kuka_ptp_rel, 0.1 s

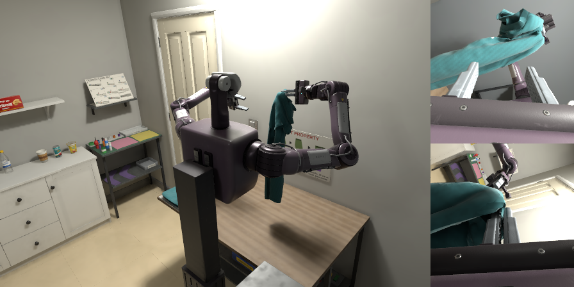R joints 78 30 -31 87 -69 31 -7, 521 11 770, -2 99 -13, 22 13 97, 3. L joints 108 62 -96 64 -67 87 -76, 550 291 671, 1 -100 -9, -36 -9 93, 66. Torso joints 945. Base. Camera -675 -740 1100, 63 67 -39, 71 -70 -7

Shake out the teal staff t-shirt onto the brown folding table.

R: PTP_REL {A1 0.50, A2 0.81, A3 -0.54, A4 0.27, A5 0.27, A6 0.21, A7 3.98}
R: GRIP(0.0)
L: PTP_REL {A1 -1.04, A2 0.47, A3 -0.15, A4 0.17, A5 0.05, A6 -0.18, A7 -0.39}
